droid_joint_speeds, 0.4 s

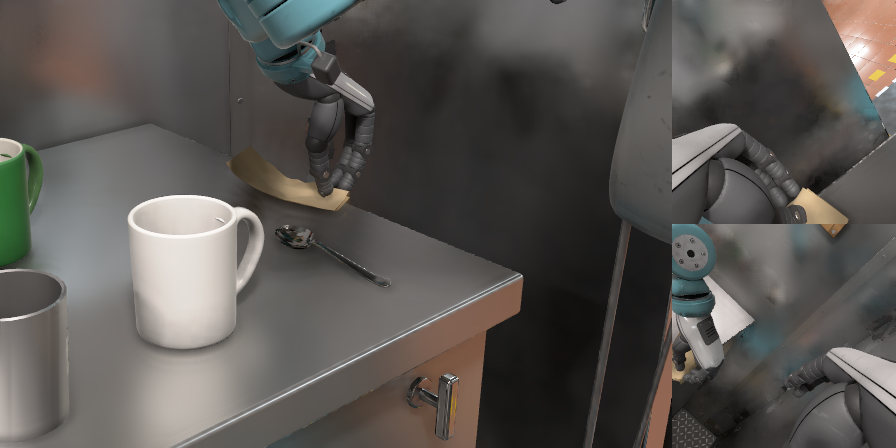R joints 20 -5 -27 130 -14 -115 18, 398 -97 216, 0 0 -100, 100 0 0, 96, tips 15 -12 123, 21 106 124, 4 106 125. L joints 55 14 -71 56 83 -56 -57, 492 39 15, 1 7 -100, -7 100 7, 9, tips 15 -35 123, 21 -59 125, 4 -59 125. Torso joints 465. Camera -209 740 400, 65 -65 -40, -70 -71 2

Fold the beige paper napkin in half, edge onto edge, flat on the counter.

[0.00, 0.00, 0.00, 0.00, 0.00, 0.00, 0.00, 0.00, 0.000, 0.000, 0.000, 0.000, 0.000, 0.000, 0.000, 0.000, 0.000, -0.27, 0.12, 0.45, -0.10, 0.57, 0.01, -0.78, 0.87, 0.000, 0.005, 0.003, 0.001, -0.003, 0.001, 0.000, -0.005, 0.005, 0.000]
